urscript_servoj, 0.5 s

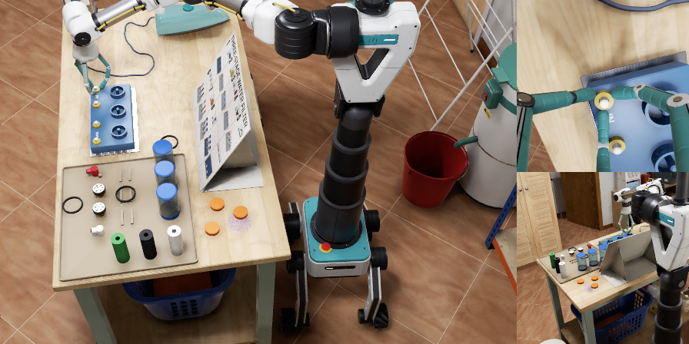R joints 94 140 -111 67 95 -71 -125, -253 -832 909, -1 0 -100, 61 79 -1, 24, tips 0 -17 199, 16 10 199, -17 10 199. Torso joints 454. Base. Camera 1321 -378 2414, -62 4 -78, 5 100 1
servoj([1.6338, 2.4398, -1.9453, 1.1682, 1.6522, -1.2393, -2.1886])
rq_move(220)
set_thumb([0.000, -0.017, 0.199])
set_index([0.016, 0.010, 0.199])
set_middle([-0.017, 0.010, 0.199])
set_torso([0.454])
set_base([0.000, 0.000, 0.0000])

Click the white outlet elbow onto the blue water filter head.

servoj([1.5579, 2.4582, -1.8768, 1.3167, 1.6547, -1.2653, -2.0778])
rq_move(194)
set_thumb([0.000, -0.028, 0.200])
set_index([0.024, 0.014, 0.199])
set_middle([-0.024, 0.013, 0.200])
